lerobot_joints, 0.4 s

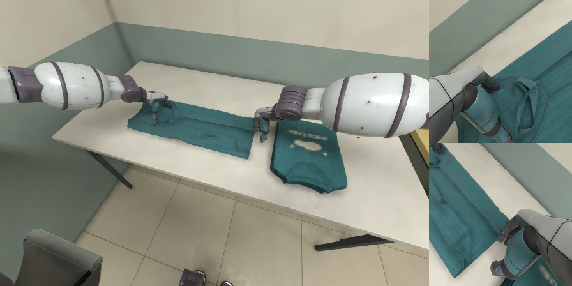R joints 115 36 -115 108 -124 52 -114, 690 -36 888, -13 -5 -99, 92 36 -14, 50, tips 21 23 153, 29 93 155, 6 93 154. L joints 110 69 -118 93 62 -28 39, 731 495 826, -1 0 -100, -100 7 1, 119, tips 21 13 152, 30 -128 154, 6 -131 154. Torso joints 486. Base. Head 17 53. Camera 183 22 1441, 57 18 -80, 30 -96 0
{"right_j1.pos": 115.2, "right_j2.pos": 35.6, "right_j3.pos": -114.9, "right_j4.pos": 108.0, "right_j5.pos": -123.8, "right_j6.pos": 51.8, "right_j7.pos": -113.8, "right_grip.pos": 42, "right_thumb_x.pos": 21.5, "right_thumb_y.pos": 23.1, "right_thumb_z.pos": 153.4, "right_index_x.pos": 29.4, "right_index_y.pos": 92.9, "right_index_z.pos": 154.6, "right_middle_x.pos": 6.2, "right_middle_y.pos": 93.4, "right_middle_z.pos": 154.4, "left_j1.pos": 110.4, "left_j2.pos": 69.5, "left_j3.pos": -117.9, "left_j4.pos": 92.9, "left_j5.pos": 62.1, "left_j6.pos": -28.1, "left_j7.pos": 39.3, "left_grip.pos": 100, "left_thumb_x.pos": 21.3, "left_thumb_y.pos": 12.7, "left_thumb_z.pos": 152.2, "left_index_x.pos": 29.9, "left_index_y.pos": -127.8, "left_index_z.pos": 154.2, "left_middle_x.pos": 5.9, "left_middle_y.pos": -131.1, "left_middle_z.pos": 154.0, "t1.pos": 485.7, "forward.pos": 0.0, "left.pos": 0.0, "turn_left.pos": 0.0, "pan.pos": 17.2, "tilt.pos": 53.2}

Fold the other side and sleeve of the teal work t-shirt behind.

{"right_j1.pos": 115.2, "right_j2.pos": 35.6, "right_j3.pos": -114.9, "right_j4.pos": 107.9, "right_j5.pos": -123.8, "right_j6.pos": 51.8, "right_j7.pos": -113.8, "right_grip.pos": 42, "right_thumb_x.pos": 21.4, "right_thumb_y.pos": 23.4, "right_thumb_z.pos": 153.4, "right_index_x.pos": 29.5, "right_index_y.pos": 92.8, "right_index_z.pos": 154.6, "right_middle_x.pos": 6.2, "right_middle_y.pos": 93.3, "right_middle_z.pos": 154.5, "left_j1.pos": 110.2, "left_j2.pos": 69.8, "left_j3.pos": -117.8, "left_j4.pos": 93.3, "left_j5.pos": 61.8, "left_j6.pos": -28.2, "left_j7.pos": 39.5, "left_grip.pos": 100, "left_thumb_x.pos": 22.2, "left_thumb_y.pos": 13.5, "left_thumb_z.pos": 151.7, "left_index_x.pos": 29.8, "left_index_y.pos": -128.0, "left_index_z.pos": 153.8, "left_middle_x.pos": 5.3, "left_middle_y.pos": -130.1, "left_middle_z.pos": 154.0, "t1.pos": 485.7, "forward.pos": -0.2, "left.pos": 0.1, "turn_left.pos": 0.0, "pan.pos": 17.2, "tilt.pos": 53.2}
